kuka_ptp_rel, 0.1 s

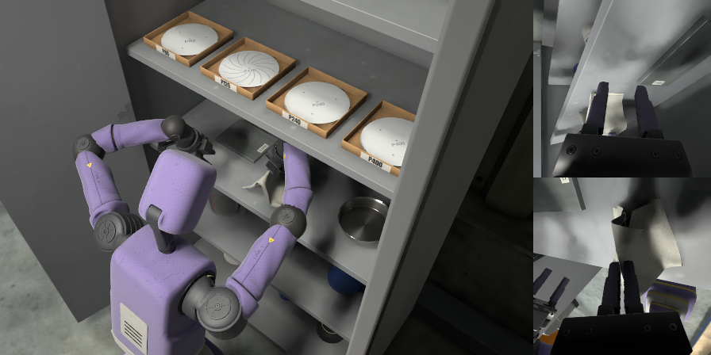R joints 118 4 -87 43 -67 84 41, 511 43 92, 5 42 -91, 1 -91 -42, 4. L joints 144 67 -117 113 95 -68 -24, 440 217 79, 45 -16 -88, 85 40 36, 30. Torso joints 131. Camera -225 -531 1110, 51 42 -75, 63 -78 0

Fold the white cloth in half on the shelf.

R: PTP_REL {A1 -0.72, A2 1.37, A3 1.55, A4 1.65, A5 1.05, A6 -1.95, A7 0.40}
R: GRIP(5.9)
